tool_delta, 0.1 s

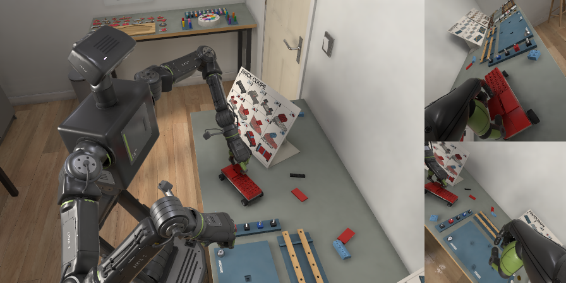R -25 736 429, 0 100 0, 92 0 40, 0, tips 17 37 106, 18 57 108, 6 43 74, -10 40 66, -22 39 60. L 57 994 907, 1 100 -2, -54 2 84, 27, tips 17 -18 107, 16 -75 108, 7 -45 63, -10 -42 56, -22 -42 51. Base. Camera 1061, -3 68 74, 100 5 0

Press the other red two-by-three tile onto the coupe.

R500500500500500500501t500499501i500500500m500500500r500500500l501500500 L501500500500500500485t500492498i501509497m500500500r500501501l500500500 B500500500
